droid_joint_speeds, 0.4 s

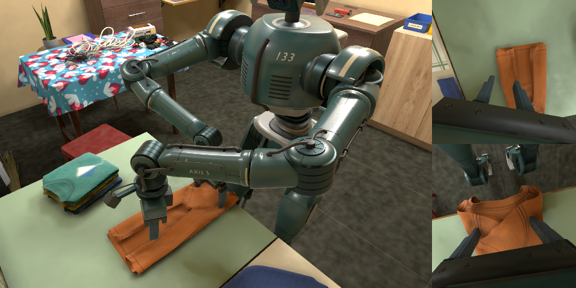R joints 80 17 -113 113 -110 71 -78, 309 -22 16, 1 0 -100, 0 100 0, 105. L joints 87 18 -95 75 87 -77 35, 548 52 130, 9 -7 -99, -39 -92 3, 40. Torso joints 392. Base. Camera 747 508 738, -52 -59 -61, -75 66 -1

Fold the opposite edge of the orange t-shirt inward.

[-0.01, -0.01, -0.01, 0.11, -0.04, 0.04, 0.13, 0.05, 0.02, 0.02, -0.03, -0.05, 0.10, 0.07, -0.52, 0.63, -0.007, 0.000, 0.000, 0.000]
